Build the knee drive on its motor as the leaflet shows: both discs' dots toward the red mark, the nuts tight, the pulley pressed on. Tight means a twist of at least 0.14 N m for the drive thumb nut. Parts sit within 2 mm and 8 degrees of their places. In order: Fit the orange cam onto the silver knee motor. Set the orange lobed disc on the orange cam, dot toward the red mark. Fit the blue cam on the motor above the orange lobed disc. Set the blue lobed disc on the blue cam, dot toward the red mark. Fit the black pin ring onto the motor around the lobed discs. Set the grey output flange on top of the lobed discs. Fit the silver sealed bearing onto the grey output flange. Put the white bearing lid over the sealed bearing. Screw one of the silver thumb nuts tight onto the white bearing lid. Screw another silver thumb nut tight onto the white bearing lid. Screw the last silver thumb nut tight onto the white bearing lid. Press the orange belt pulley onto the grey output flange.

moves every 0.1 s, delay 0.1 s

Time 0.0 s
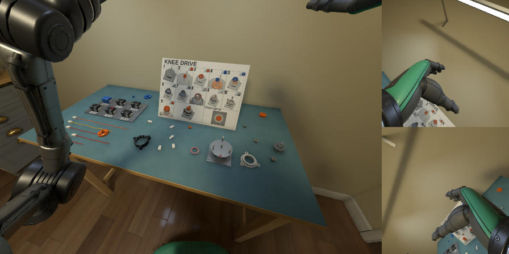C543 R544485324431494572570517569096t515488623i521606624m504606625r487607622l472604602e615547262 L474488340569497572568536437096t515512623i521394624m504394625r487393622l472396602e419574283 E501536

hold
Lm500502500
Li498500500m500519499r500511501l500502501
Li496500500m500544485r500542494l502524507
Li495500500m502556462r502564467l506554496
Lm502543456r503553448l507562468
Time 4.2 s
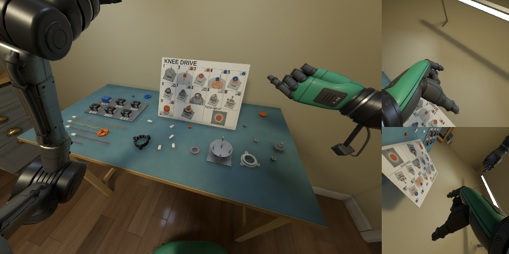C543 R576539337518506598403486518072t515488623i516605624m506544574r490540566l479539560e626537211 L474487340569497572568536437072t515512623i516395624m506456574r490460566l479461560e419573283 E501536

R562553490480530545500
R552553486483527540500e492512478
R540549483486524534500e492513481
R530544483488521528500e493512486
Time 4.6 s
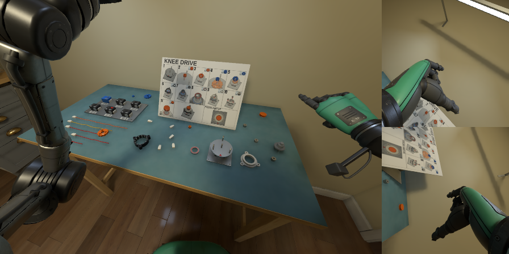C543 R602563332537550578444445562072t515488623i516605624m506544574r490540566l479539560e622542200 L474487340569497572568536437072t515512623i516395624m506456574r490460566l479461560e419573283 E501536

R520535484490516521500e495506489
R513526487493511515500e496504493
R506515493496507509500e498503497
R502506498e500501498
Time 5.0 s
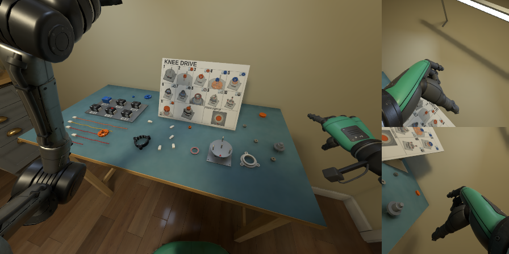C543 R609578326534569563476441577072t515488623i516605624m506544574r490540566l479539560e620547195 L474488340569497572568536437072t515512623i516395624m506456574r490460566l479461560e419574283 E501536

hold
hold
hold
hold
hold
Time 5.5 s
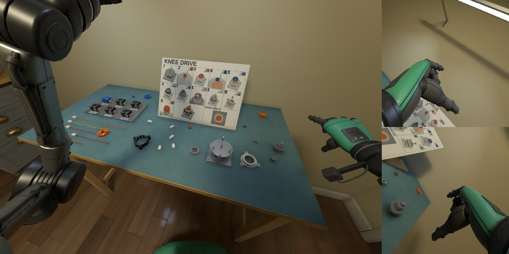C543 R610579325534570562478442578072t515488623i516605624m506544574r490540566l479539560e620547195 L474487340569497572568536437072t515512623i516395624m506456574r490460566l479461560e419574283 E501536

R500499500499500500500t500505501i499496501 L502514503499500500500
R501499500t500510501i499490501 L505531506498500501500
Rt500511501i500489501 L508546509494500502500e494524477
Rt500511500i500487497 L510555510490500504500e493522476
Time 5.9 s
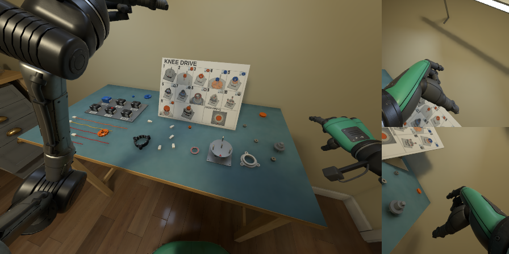C543 R610579325534571562478442579065t515493624i515601625m506544574r490540566l479539560e620546195 L475494341569498572568536436072t515512623i516395624m506456574r490460566l479461560e418578280 E501536

Rt500511495i500487490 L511560512486499506500e495517480
Rt500512487i501486483 L512561513482499508500t500497501i500502501e498511488
Rt500512483i501489485 L513559514479498511500t500492501i499508501e502503498
Rt500509487i501491492 L514558514477497513500t500489501i499511501e507499506
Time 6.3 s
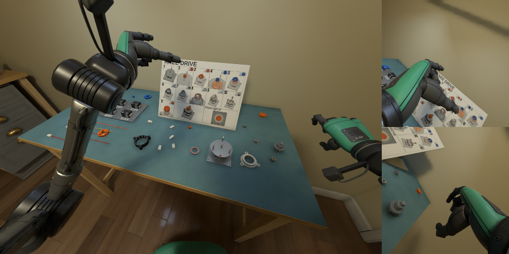C543 R610579326534571562478442579040t515508620i515582616m506544574r490540566l479539560e620546195 L480519346568518572566528431071t515512623i516395624m506456574r490460566l479461560e416585272 E501536

Rt500506493i500497498 L515558515475496514500t500489501i500512501e513494513
Ri500497500 L516558515473496516500t500490498i500513492e518492517
Rt501504499i500498500 L516557516472495519500t500489492i500513487e523488521
Ri500497499l500500499 L517557517472495520500t500488485i501512483e527486523
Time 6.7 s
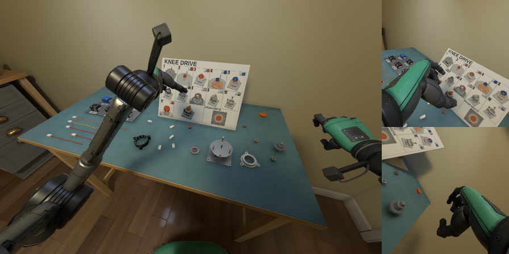C543 R610579326534571562478442579026t516518607i516574608m506544574r490540566l479539560e620546195 L486549353554560559566514426047t515497624i515414622m506456574r490460566l479461560e421584276 E501536

Rt501509498i501491497m500500497r500501498l500500498 L518557517472495522500t500490484i501510489e531484523
Rt500501500i500499500m501500500r500501500l500500499 L518558517472495523500t501491489i502510495e531478524
Rt500506499i501495499m500500498r500500499l500500499 L518558517474496524500t501488495i501509499e526467526
Rt500497501i499505502m500500502r500500501l500500501 L517558518476497523500e531468523
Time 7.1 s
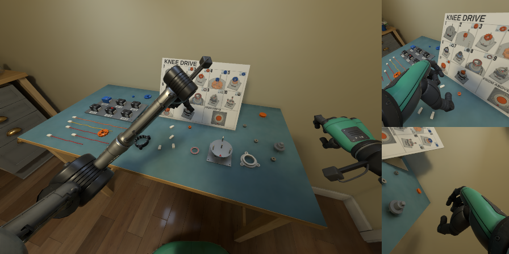C543 R610579325534571562478442579017t517524606i517568606m506544573r490540565l479539559e620546195 L492573358529589535568506427028t516485608i516426608m506456574r490460566l479461560e433577285 E501536

L514552517480497519500t500499499i500504499r500500499l500500499e536478514
L512546513485499515500t501494498i502510496m500500497r500500498l500500498
L509534509492500509500t500501500i500501500m501500500r500499500l500500499
L505522505497500504500t501499500i500498501m500500501r500500501
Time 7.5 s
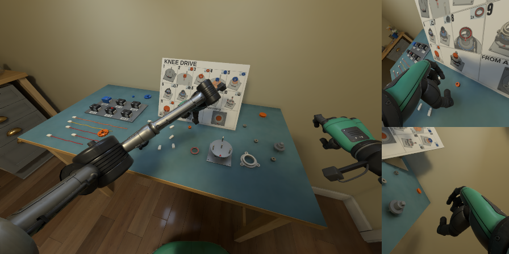C543 R610579325534571562478442579022t517521607i517572608m506544574r490540566l478539559e620546195 L497598364499600505569504428014t517475606i518436606m506456573r490460565l479461559e448567292 E501536

L502511502499500501500t500500501i499495502m500500502r500500501l500500501
hold
hold
hold
L498487499500503500500
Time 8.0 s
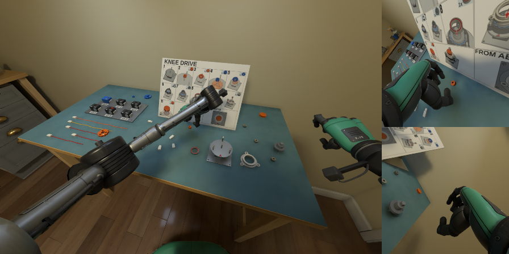C543 R610579326534571562478442579022t517521607i517573608m506544575r490540566l478539559e620546195 L498602365497600503569505428015t517475607i517432608m506456574r490460566l478461560e452567291 E501536

L495474496500508500500
L491467493500518499500
L487468491499528499500
L486474490499533500500e454499498
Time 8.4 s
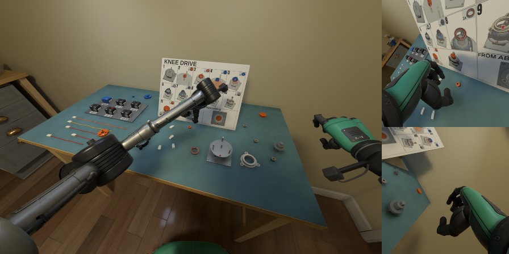C543 R610579326534571562478442579022t517521607i517573608m506544575r490540566l478539559e620546195 L496593363498600504559504419015t517474607i517432608m506456574r490460566l478461560e445566292 E501536

L487481490500534500500
L487487491500534500500
L488491491500534499500
L488495491500534499500
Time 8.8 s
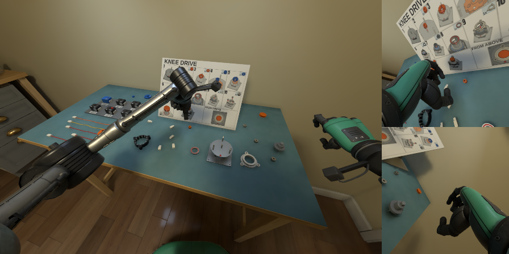C543 R610579326534571562478442579022t517521607i517573608m506544575r490540566l478539559e620546195 L491584359499600504514504401015t517474607i517432608m506456574r490460566l478461560e427566290 E501536

L488498490500533500500
L488501491500530500500
L489504493500526499500
L492508495500519499500e482500489
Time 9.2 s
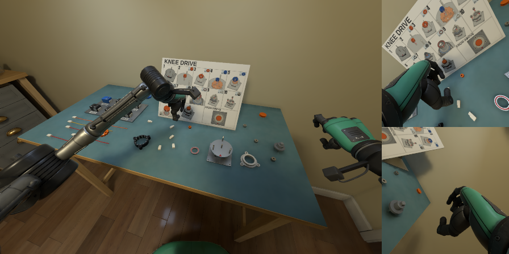C543 R610579326534571562478442579022t517521607i517573608m506544575r490540566l478539559e620546195 L486583355501600505467505406015t517474607i517432608m506456574r490460566l478461560e413567285 E501536

L494509496500511499500
L497506497
hold
L500500500500500500500
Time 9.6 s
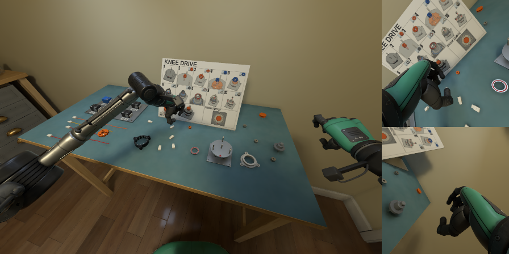C543 R610579326534571562478442579022t517521607i517573608m506544575r490540566l478539559e620546195 L483586354503600505450505413015t517474607i517432608m506456574r490460566l478461560e408568281 E501536

hold
L500500500 B500501499
B501505493
B504512481
B507521467
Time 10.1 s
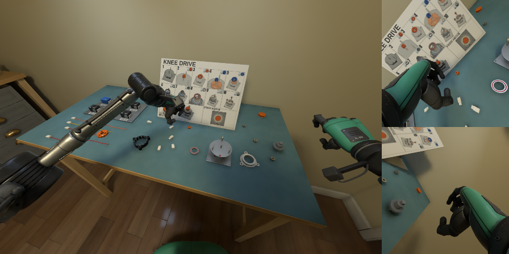C543 R610579326534571562478442579022t517521607i517573608m506544575r490540566l478539559e620546196 L483586354502600505450505413015t517474607i517432608m506456574r490460566l478461560e407568280 E501536

B509530455
B511537444
R497498500500501500500 B514542435
R499499500 B516546428
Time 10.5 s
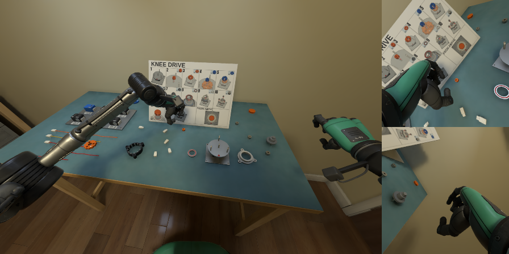C543 R610579326534571562478442579022t517521607i517573608m506544575r490540566l478539559e623546198 L483586354503600505450505413015t517474607i517432608m506456574r490460566l478461560e408568278 E501536

B517548424
B517549423
B516548425
B515546430
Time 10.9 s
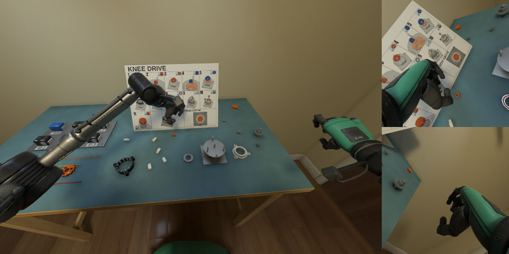C543 R610579326534571561478442579022t517521607i517573608m506544575r490540566l478539559e620547195 L483587354503600505450505413015t517474607i517432608m506456574r490460566l478461560e408568281 E501536

B514541437
B512535446
B509527457
B505519470
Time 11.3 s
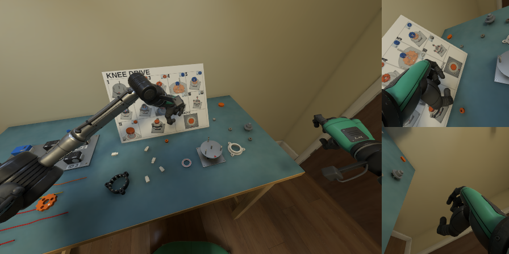C543 R610579326535571561478442579022t517521607i517573608m506544575r490540566l478539559e622547197 L483587354503600505450505413015t517474607i517432608m506456574r490460566l478461560e409568279 E501536

B502510484
hold
hold
hold
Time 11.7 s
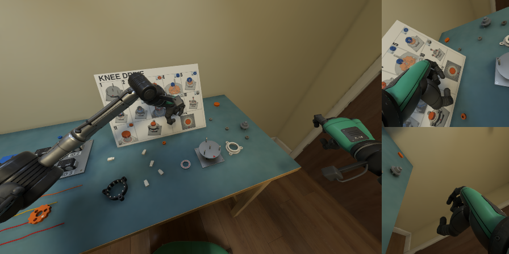C543 R610579326535571561478442579022t517521607i517573608m506544575r490540566l478539559e620547195 L483586354503600505450505413015t517474607i517432608m506456574r490460566l478461560e408568281 E501536

hold
hold
hold
hold
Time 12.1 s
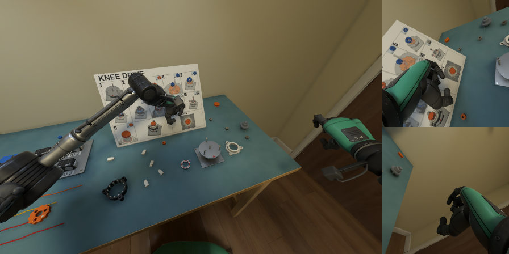C543 R610579326535571561478442579022t517521607i517573608m506544575r490540566l478539559e620547195 L483587354503600505450505413015t517474607i517432608m506456574r490460566l478461560e408568281 E501536

L500499499500501500500
L495497496500509500500
L490495493500518501500
L487498491499528501500
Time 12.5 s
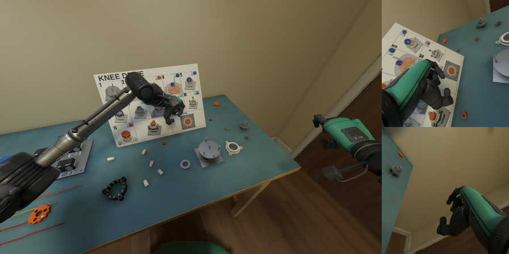C543 R610579326534571561478442579022t517521607i517573608m506544575r490540566l478539559e620547195 L482586352503600505443505418015t517474607i517432608m506456574r490460566l478461560e406568280 E501536

L486504489499536500500
L485510489499540500500
L485513489499541500500
L485517489499541500500
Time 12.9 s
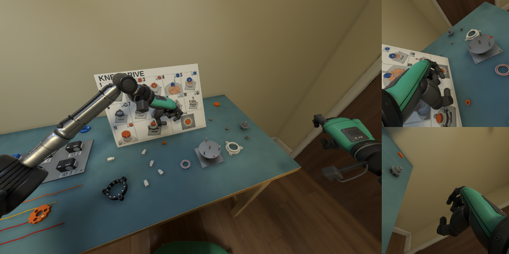C543 R610579326534571561478442579022t517521607i517573608m506544575r490540566l478539559e620547195 L476588348503600502410504457015t517474607i517432608m506456574r490460566l478461560e402566278 E501536

L486521489499540499500
L486526490499536499500
L488529491500530499500
L491527494500520500500
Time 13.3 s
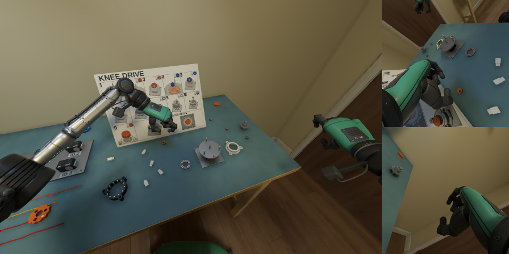C543 R610579326535571561478442579022t517521607i517573608m506544575r490540566l478539559e620547195 L470598343504600500401504510015t517474607i517432608m506456574r490460566l478461560e405567279 E501536

L495521496499510500500
L498511498
L499504499
L500500500
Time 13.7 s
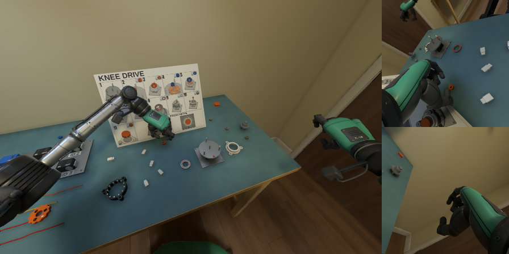C543 R610579326535571561478442579022t517521607i517573608m506544575r490540566l478539559e620547195 L468605342505600499403505524015t517474607i517432608m506456574r490460566l478461560e407569279 E501536

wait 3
L500501500
L500503500501499500500
L500505501501498500500
L500505501500497500500
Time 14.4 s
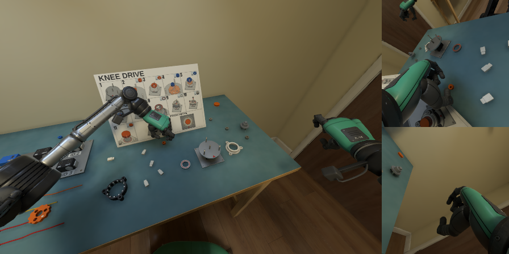C543 R610579326535571561478442579022t517521607i517573608m506544575r490540566l478539559e620547195 L468606342504600499403504523015t517474607i517432608m506456574r490460566l478461560e406570279 E501536

L500505501500497500500
L500505501500497500500
L500505501500497500500
L500505501500497500500
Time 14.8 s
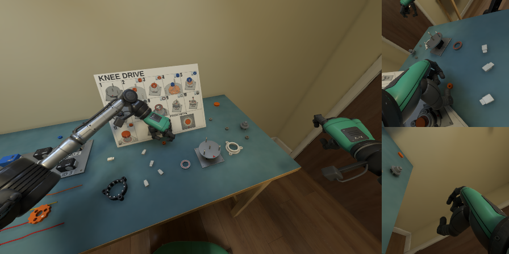C543 R610579326535571561478442579022t517521607i517573608m506544575r490540566l478539559e620547195 L468608342504600499402504520015t517474607i517432608m506456574r490460566l478461560e406571278 E501536

L500505501
L500505500500499500500
L500506500
L500506500
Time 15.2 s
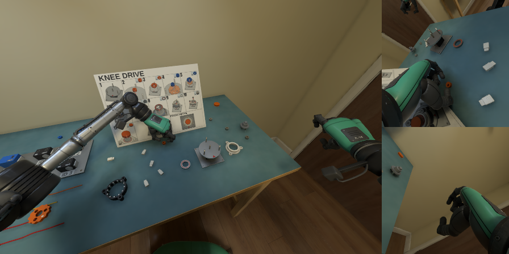C543 R610579326535571561478442579022t517521607i517573608m506544575r490540566l478539559e620547195 L468610343504600499401504517015t517474607i517432608m506456574r490460566l478461560e406571278 E501536

L500505500
L500505500
L500505500
L501505500
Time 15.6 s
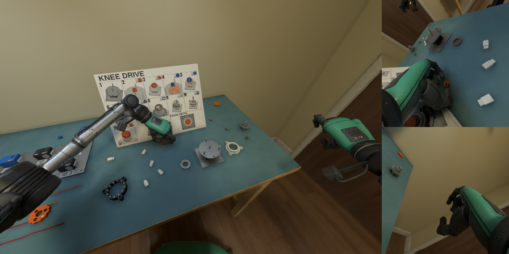C543 R610579326535571561478442579022t517521607i517573608m506544575r490540566l478539559e620547195 L468613343504600499401504516015t517474607i517432608m506456574r490460566l478461560e406572277 E501536

L501505500
L500500500
hold
L500499500
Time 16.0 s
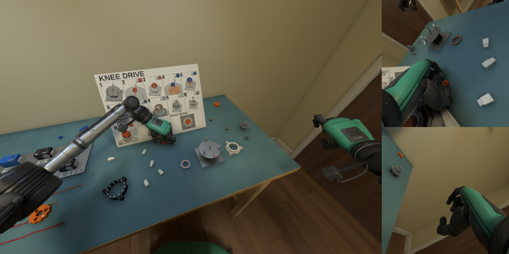C543 R610579326535571561478442579022t517521607i517573608m506544575r490540566l478539559e620547196 L468614343504600500401504516015t517474606i517432608m506456574r490460566l478461560e407573278 E501536

hold
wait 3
L499501499
L499501498500499500500t500497500i500503500
Lt501495500i501505500
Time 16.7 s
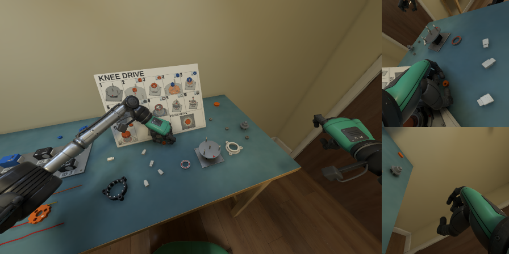C543 R610579326535571561478442579022t517521607i517573608m506544575r490540566l478539559e620547195 L468614343504600499401504516015t517474607i517432608m506456574r490460566l478461560e407572277 E501536

L499501499
Li501505500
Li500505500
Lt500499500i500505500
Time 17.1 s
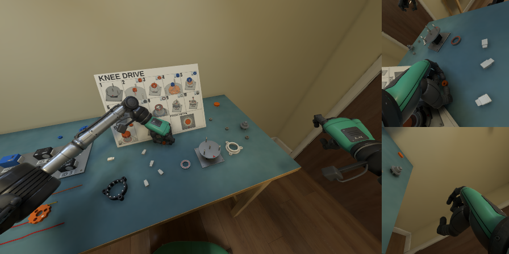C543 R610579326535571561478442579022t517521607i517573608m506544575r490540566l478539559e620547195 L468614342504600500401504515008t517470606i518437608m506456574r490460566l478461560e406573277 E501536

Lt500498500i500505500
Lt500497500i501505500
Lt501500500i500501500
Lt501498499i501502498m500500498r500500498l501500499
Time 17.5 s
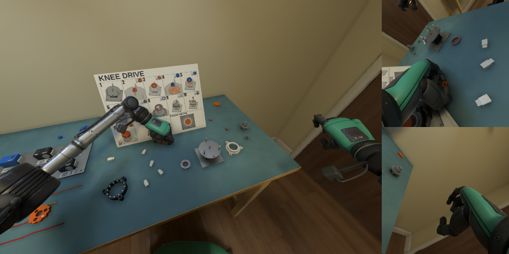C543 R610579326535571561478442579022t517521607i517573608m506544575r490540566l478539559e620547195 L468614342504600500401504515004t517469606i518442608m506457574r490460566l478461560e406573277 E501536

Lt501496498i501503497m500500497r500500497l501500497
L500501500t500497499i500503498m500500497
Li500504498m500500497r500500497
Lt500498499i501505498m500500497r500500497l500500498
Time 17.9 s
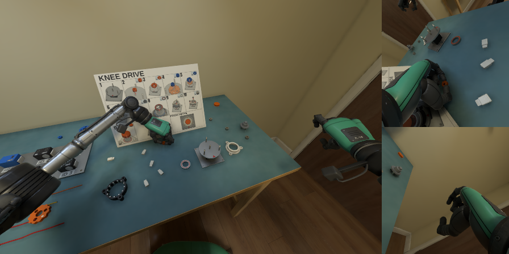C543 R610579326535571561478442579022t517521607i517573608m506544575r490540566l478539559e620547195 L468614342504600499401504515003t518467606i519441608m506456572r490460564l479461557e406573277 E501536

Lt500497499i501506498m500500497l501500498
L500499500m500500497r500500497l501499498
L502491500m500500497r500500497l501499498
L505479499t500497498m500500497l500500498
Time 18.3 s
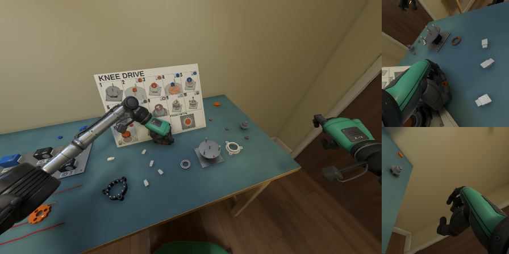C543 R610579326535571561478442579022t517521607i517573608m506544575r490540566l478539559e620547195 L468614342504600499401504515003t518467606i518441608m506456568r490460561l479460555e406573277 E501536

L514467495500497500500m500500497r500499497l500500498
L524460491500494500500
L534462488500491500500m500499498l500499498
L541468487500489500500
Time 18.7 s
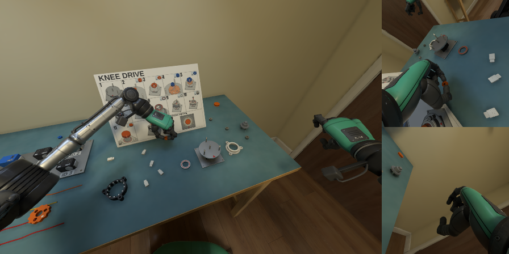C543 R610579326535571561478442579022t517521607i517573608m506544575r490540566l478539559e620547195 L474602340504600500401504511003t518467606i518441608m506456565r490459558l479460552e406570278 E501536

L545477486500487500500m500499498r499499499l500499499
L548482485500485500500
L549487484500484500500
L550492483500484499500r500498499l500499500
